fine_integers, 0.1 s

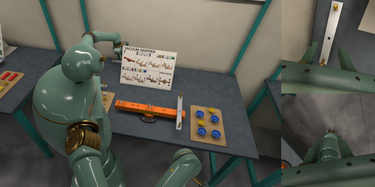R 387 -401 242, 0 0 -100, -56 -83 0, 45. L 306 764 81, 17 11 -98, -37 -91 -17, 52. Base. Camera 178 -598 1019, 16 67 -72, 98 -20 3
38750,-40117,24168,30057,-9110,38,4498,30612,76422,8115,-29298,5909,-2226,5212,0,0,0

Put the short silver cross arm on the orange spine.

38715,-40115,24214,30064,-9112,50,4498,31738,76578,6072,-29320,5780,-2211,5212,0,0,0
